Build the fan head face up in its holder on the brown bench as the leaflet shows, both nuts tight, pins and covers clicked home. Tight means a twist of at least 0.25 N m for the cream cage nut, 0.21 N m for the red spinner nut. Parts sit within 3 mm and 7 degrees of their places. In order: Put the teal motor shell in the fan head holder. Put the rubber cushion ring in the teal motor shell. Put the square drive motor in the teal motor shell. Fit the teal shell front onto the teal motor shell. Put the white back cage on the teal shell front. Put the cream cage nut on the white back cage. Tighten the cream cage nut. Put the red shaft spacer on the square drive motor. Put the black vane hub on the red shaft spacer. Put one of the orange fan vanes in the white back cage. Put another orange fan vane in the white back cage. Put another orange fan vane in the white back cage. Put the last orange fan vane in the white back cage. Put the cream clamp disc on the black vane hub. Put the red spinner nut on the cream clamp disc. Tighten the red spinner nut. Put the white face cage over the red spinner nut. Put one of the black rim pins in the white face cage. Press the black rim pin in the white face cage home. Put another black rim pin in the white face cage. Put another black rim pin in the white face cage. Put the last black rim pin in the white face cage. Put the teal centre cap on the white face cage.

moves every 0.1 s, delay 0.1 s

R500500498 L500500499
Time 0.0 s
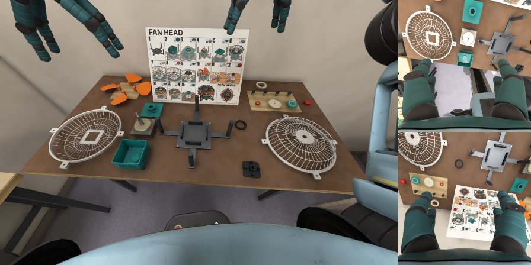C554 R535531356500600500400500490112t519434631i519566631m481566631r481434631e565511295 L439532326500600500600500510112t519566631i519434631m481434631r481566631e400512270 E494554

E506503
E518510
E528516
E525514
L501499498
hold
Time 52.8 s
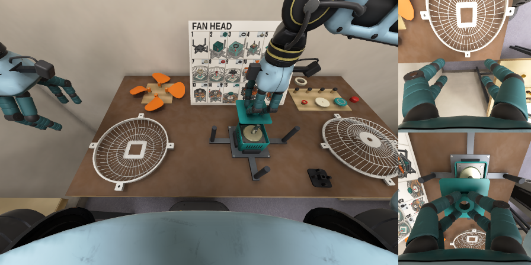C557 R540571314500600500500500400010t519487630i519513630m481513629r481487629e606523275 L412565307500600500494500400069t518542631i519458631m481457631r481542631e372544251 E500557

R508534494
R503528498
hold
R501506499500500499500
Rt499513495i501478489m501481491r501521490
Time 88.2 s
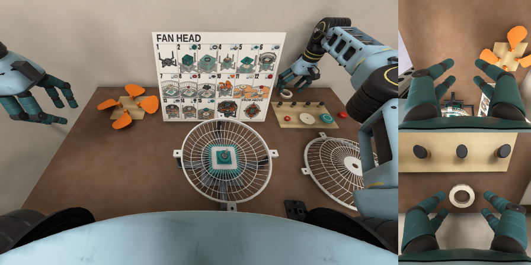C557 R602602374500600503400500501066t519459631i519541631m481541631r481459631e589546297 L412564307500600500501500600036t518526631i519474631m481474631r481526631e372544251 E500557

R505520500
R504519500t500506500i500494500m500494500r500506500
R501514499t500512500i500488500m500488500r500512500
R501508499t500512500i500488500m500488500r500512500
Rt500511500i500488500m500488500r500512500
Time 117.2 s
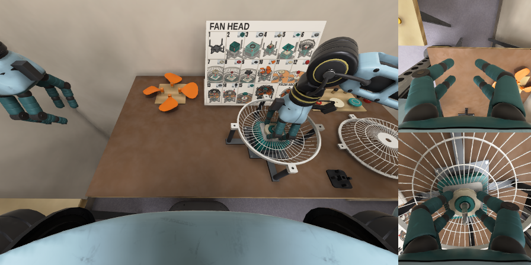C557 R560592310500600500474500403038t520473630i519528631m481528630r481473630e620541262 L412564307500600500501500600036t518526631i519474631m481474631r481526631e372544251 E500557

R500499499500567500500
R500499498500548500500
hold
R500499499500508499500
R500499499
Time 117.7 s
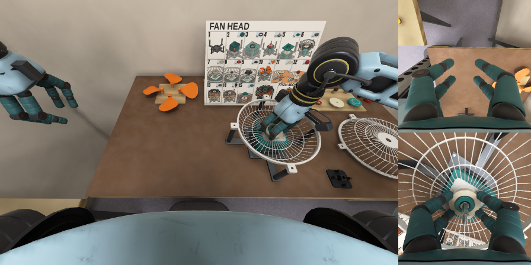C557 R560592310500600500412500453038t520473630i519528631m481528630r481473630e620541262 L412564307500600500501500600036t518526631i519474631m481474631r481526631e372544251 E500557

hold
hold
R500499499500516500500
R500499499500529500500t498531487i501453472m501453472r501546472e499496500
R500499499500528500500
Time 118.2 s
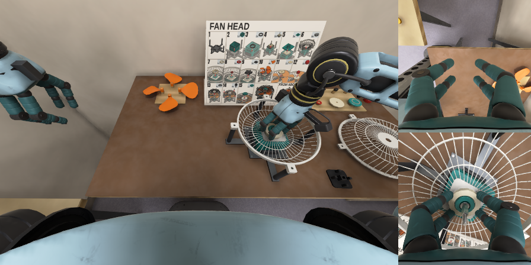C557 R560592310500600500411500454038t520473630i519528631m481528630r481473630e620541262 L412564307500600500501500600036t518526631i519474631m481474631r481526631e372544251 E500557

hold
R500499499500506500500i501453472m501453472r501546473
Ri501453472m501453472r501546473
Ri501453472m501453472r501546473
R500499499500503499500i501453472m501453472r501546473
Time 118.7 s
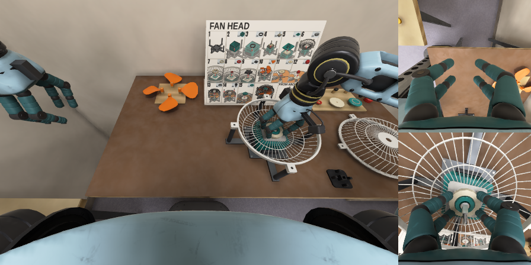C557 R560592310500600500402500480039t519473630i519528630m481528630r481474630e620540262 L412564307500600500501500600036t518526631i519474631m481474631r481526631e372544252 E500557

R500499499500513499500i501453472m501453472r501546473
R500499499500522500500i501453472m501453472r501546473
R500499499500521500500i501453472m501453472r501546473
Ri501453472m501453472r501546473
Ri501453472m501452472r501546473
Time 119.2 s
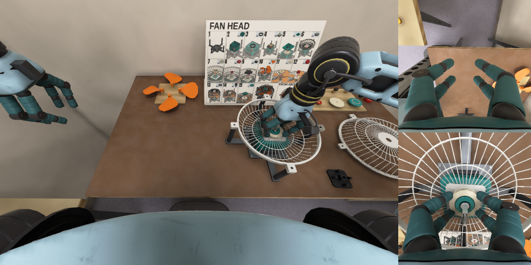C557 R560592310500600500400500497039t519473630i519528630m481528630r481474630e620540262 L412564307500600500501500600036t518526631i519474631m481474631r481526631e372544252 E500557

Ri501453472m501452472r501546473
Ri501453472m501453472r501546473
Rt499524491i501462482m501462482r501537482
Rt500509498i500486496m500486496r500514496
R500498499t500499500i500501500m500501500r500499500
R500497499t500497500i500503500m500503500r500497500
Rt500496500i500505500m500504500r500495500
R500497499t500490500i500510500m500510500r500489500
R500498499t500490500i500511500m500510500r500488500
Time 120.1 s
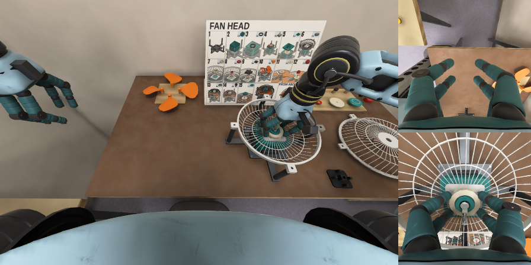C557 R560591310500600500400500501046t519469630i519531631m481532630r481470630e620540262 L412564307500600500501500600036t518526631i519474631m481474631r481526631e372544252 E500557

Rt500493501i500507501m500506501r500492501
Ri500502500r500497500
Rt500500501
Ri500499500r500501500
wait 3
R503483501500493500500t500501500
R508467504500484500500t500504500i500497500m500497500r500503500
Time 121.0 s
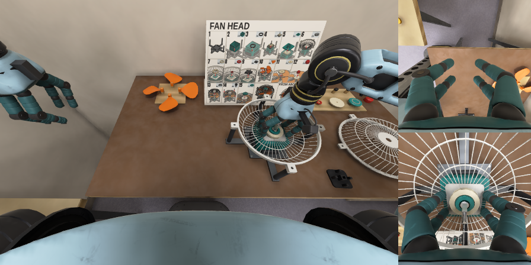C557 R560591310500600500400500502063t519460631i519539631m481540631r481460631e620540262 L412564307500600500501500600036t518526631i519474631m481474631r481526631e372544252 E500557

R519454511500472500500t500507499i500488499m500488499r500512499
R531453518500462500500t500504500i500495500m500496500r500505500
R543461526500454500500m500498500
R551472531500450500500t500510499i500488498m500487498r500512498e500496498
R555485533500448499500t500504500i500498500m500497500r500502500
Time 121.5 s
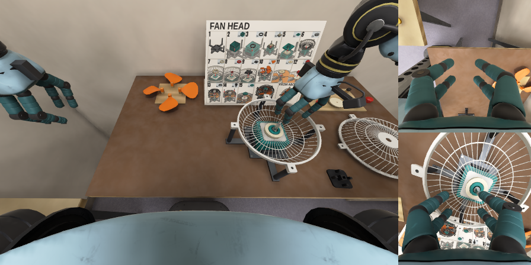C557 R569575316499600500407499462052t519465631i519533631m481533631r481467631e620538261 L412564307500600500501500600036t518526631i519474631m481474631r481526631e372544252 E500557

R555494533501447499500t500508498i500488498m500487497r500512498
R554502532501446499500t499500500i500500501m500500501r500500501
R553506532501446499500i500501501r500499501
R553511531501446498500t500504500i500496500m500495500r500504500
R553514531502446498500t500502501i500500501m500501501r500500501
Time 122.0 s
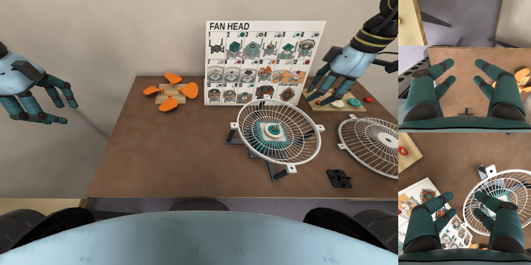C557 R592572330499600499461499408038t518472630i519526631m481525631r481474630e620539262 L412564307500600500501500600036t518526631i519474631m481474631r481526631e372544252 E500557

R552518531502446499500t500504500i500493499m500493499r500507499
R552521531501446499500t500499500i500502500m500503500r500498500
R552526531501446499500t500499500i500502500r500498500e489501521
R552531531502448499500e486501526
R549539529502451499500
